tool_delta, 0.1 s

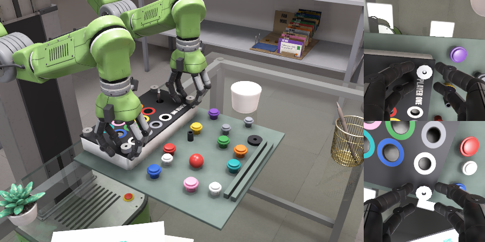R -141 481 624, 0 100 0, 96 0 -27, 31, tips 19 -23 146, 18 24 146, -18 23 146, -18 -23 146. L 7 482 847, 0 100 0, 86 0 -51, 31, tips 18 24 147, 18 -24 147, -18 -23 146, -18 23 146. Base. Camera 551, -1 55 84, 100 2 0

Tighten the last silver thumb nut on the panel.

R501504500500500444501i500500500m500500500r500500500 L501505500499500444501t500500500i500500500m500500501r500500500 B500500500
